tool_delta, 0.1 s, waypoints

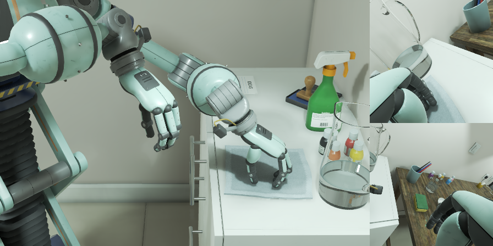R -48 551 858, 0 100 0, 73 0 -69, 32, tips 15 24 124, 21 70 126, 4 70 125, -12 71 122. L 185 741 972, 0 100 0, -98 0 19, 32, tips 15 -24 125, 21 -70 125, 4 -71 125, -12 -71 122. Camera 765, 0 52 85, 100 0 0

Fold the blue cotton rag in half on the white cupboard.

R541513525500500481501t500500500i500500500m500501500r500500500 L465518466500500500501t500500499i500499500m500500500
